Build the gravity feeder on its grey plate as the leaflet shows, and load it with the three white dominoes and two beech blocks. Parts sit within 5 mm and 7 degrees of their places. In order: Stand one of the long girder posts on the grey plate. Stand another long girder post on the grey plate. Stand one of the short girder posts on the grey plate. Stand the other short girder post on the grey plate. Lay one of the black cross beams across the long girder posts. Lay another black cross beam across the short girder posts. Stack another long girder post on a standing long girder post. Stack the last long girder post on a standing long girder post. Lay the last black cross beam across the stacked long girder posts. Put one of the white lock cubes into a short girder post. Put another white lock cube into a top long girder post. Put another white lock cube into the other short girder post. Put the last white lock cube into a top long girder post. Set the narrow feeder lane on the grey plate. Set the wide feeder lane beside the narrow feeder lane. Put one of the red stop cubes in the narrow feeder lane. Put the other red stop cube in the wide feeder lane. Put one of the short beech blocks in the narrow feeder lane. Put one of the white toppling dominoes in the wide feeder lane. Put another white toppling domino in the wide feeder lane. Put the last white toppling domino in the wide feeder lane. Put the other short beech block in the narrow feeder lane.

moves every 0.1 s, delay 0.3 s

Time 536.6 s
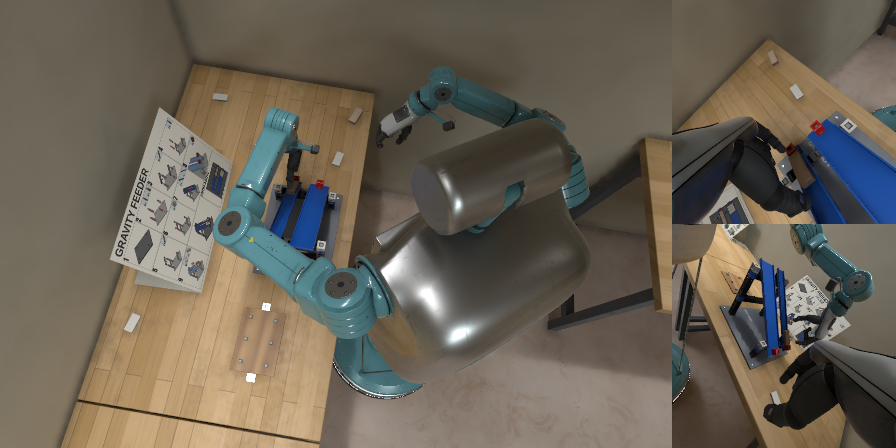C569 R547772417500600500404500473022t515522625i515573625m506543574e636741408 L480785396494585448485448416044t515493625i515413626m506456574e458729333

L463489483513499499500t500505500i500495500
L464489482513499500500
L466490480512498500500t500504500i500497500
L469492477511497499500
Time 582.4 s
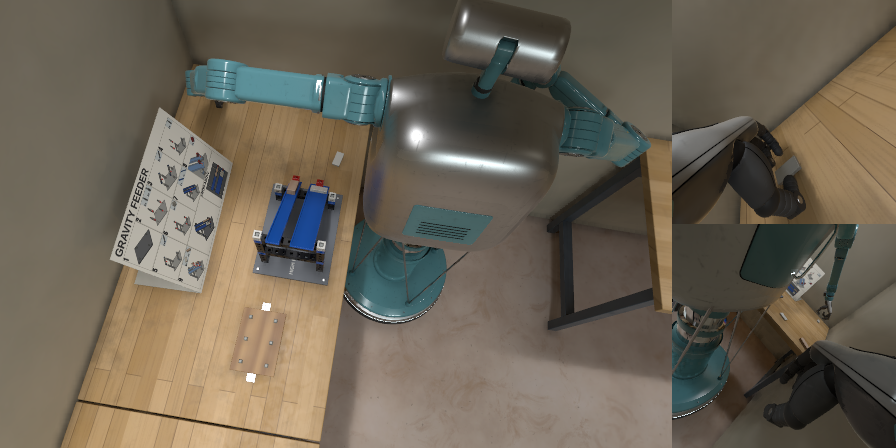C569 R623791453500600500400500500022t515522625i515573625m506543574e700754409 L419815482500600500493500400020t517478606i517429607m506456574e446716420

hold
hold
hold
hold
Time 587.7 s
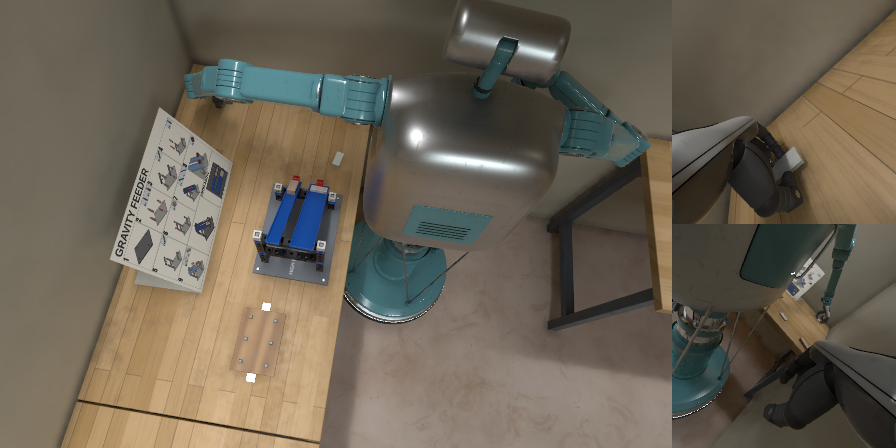C569 R623791453500600500400500500022t515522625i515573625m506543574e700754409 L418823485500600501490501401011t517473606i518436607m506456569e448725426

L522500484
L521500485
L521500485500501499500
L521500484
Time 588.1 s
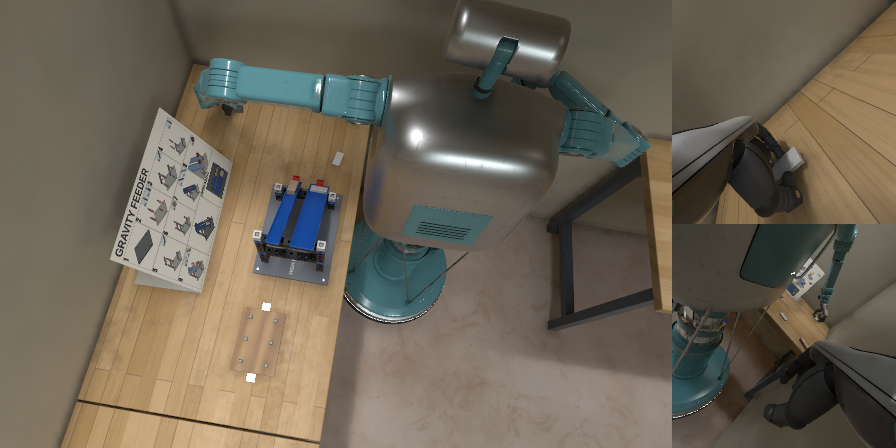C569 R623791452500600500400500500022t515522625i515573625m506543574e700754409 L427822478499600501489501401011t517473606i518436607m506456569e446717420

L521500484500501500500
L521500484
L520499485
L517499487
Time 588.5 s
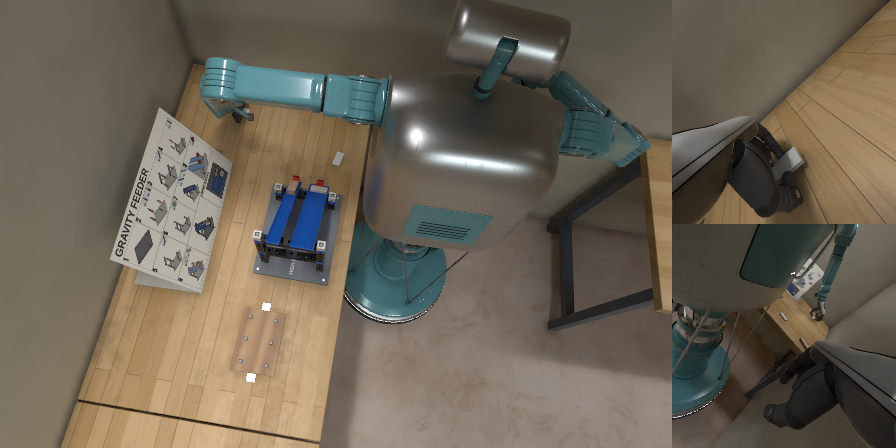C569 R623791453500600500400500500022t515522625i515573625m506543574e700754409 L435822471500600501488501401011t517473606i518436607m506456569e445712415

L513500491
L508500495
hold
hold
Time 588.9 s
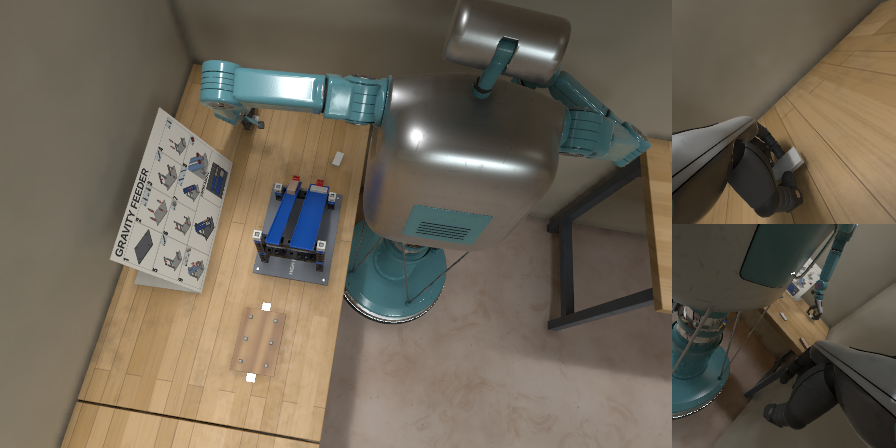C569 R623791452500600500400500500022t515522625i515573625m506543574e700754409 L443822464499600501488501401011t517473606i518436607m506456569e445710411

hold
R500498500 L500499500
R500494500e501495500 L501495499e500495499
R500488500e500488499 L501489499e500488500
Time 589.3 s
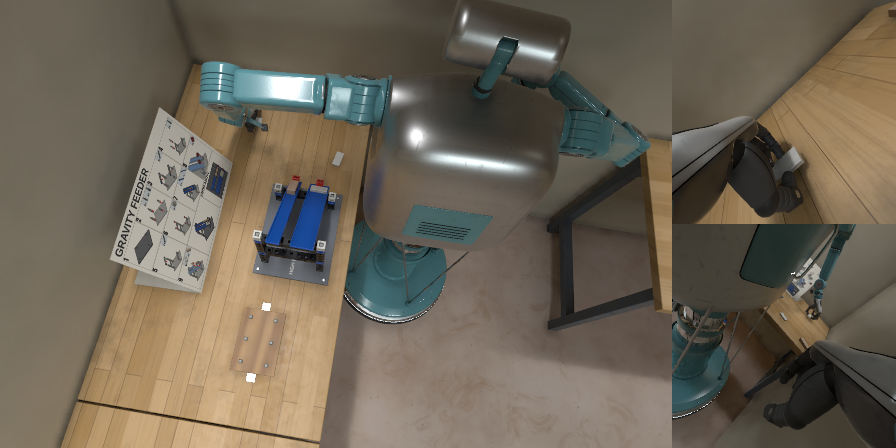C569 R623791452500600500400500500022t515522625i515573625m506543574e700754409 L445822463500600501488500401011t517473606i518436607m506456569e445709410

R500482500e499481498 L500482499e500482501
R500477500e499477498 L500477500e500478500
R500473500e499475499 L500473500e500475497
R500472500e499475499 L500472500e500474497
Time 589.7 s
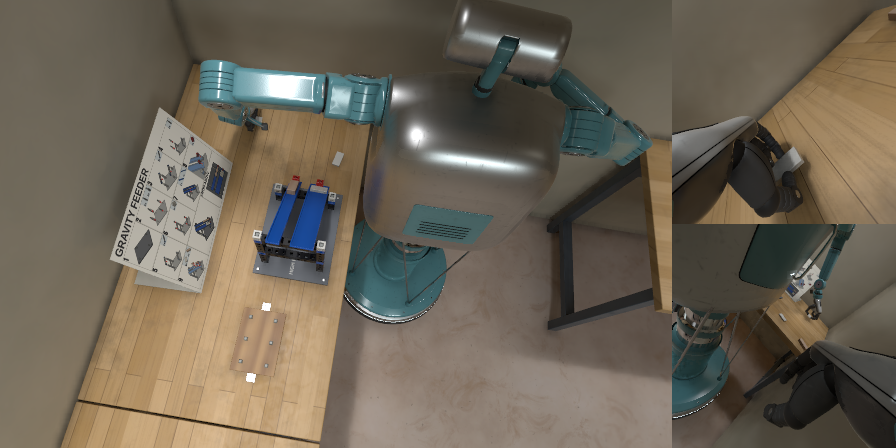C569 R623789453500600500400500500022t515522625i515573625m506543574e700752409 L445819463500600501488500401011t517473606i518436607m506456569e445707409

R500474500e499476498 L500474500e500475497
R500477500e499477498 L501477500e500478499
R500480500e499478497 L500480501e500480499
R500478500e499478498 L500478500e500479499
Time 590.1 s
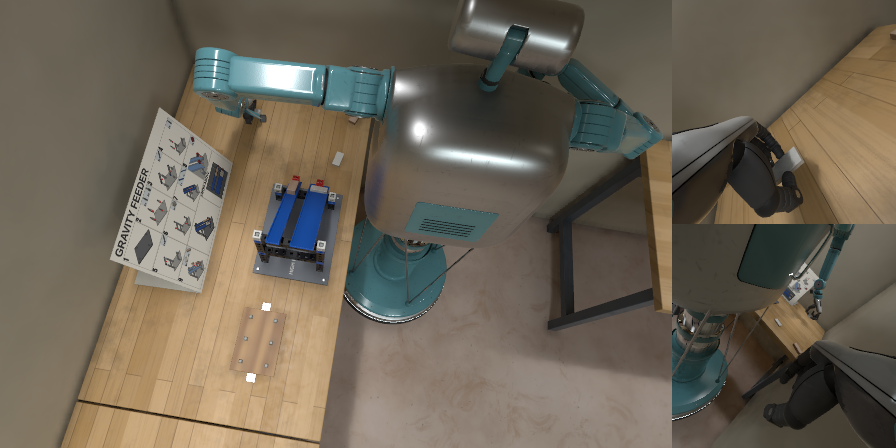C569 R623778452500600500400500500022t515522625i515573625m506543574e699741409 L445808463500600501488501401011t517473606i518436607m506456569e444696409

R500479500e499479498 L500479500e500479499
R500479500e499479498 L500479499e500480498
R500480500e499479498 L500479500e500480499
R500479500e499479498 L500479500e500479499
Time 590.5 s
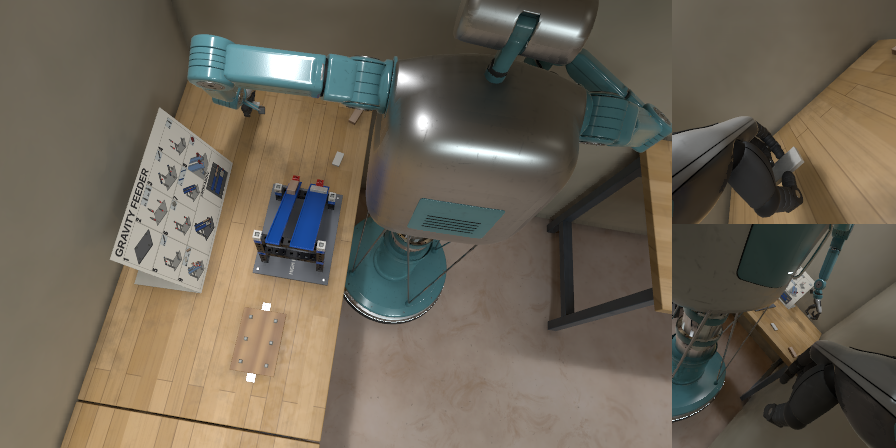C569 R623768452500600500400500500022t515522625i515573625m506543574e699732408 L445799463500600501488501401011t517473606i518436607m506456569e444687408

R500480500e499479498 L500480500e500481500
R500480500e499479498 L500480500e500480500
R500480500e499479499 L500479500e500480500
R500480500e499480499 L500480500e500481500
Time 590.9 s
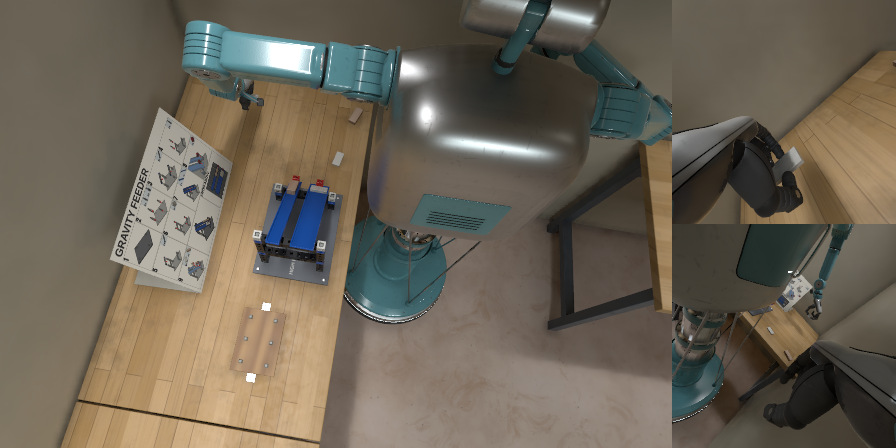C569 R623759452500600500400500500022t515522625i515573625m506543574e698723407 L445790463500600501488500401011t517473606i518436607m506456569e444678407

R500481501e499480499 L500481500e500481500
R500484500e498481498 L500485500e500484502
R500489500e498485497 L500490500e500488503
hold
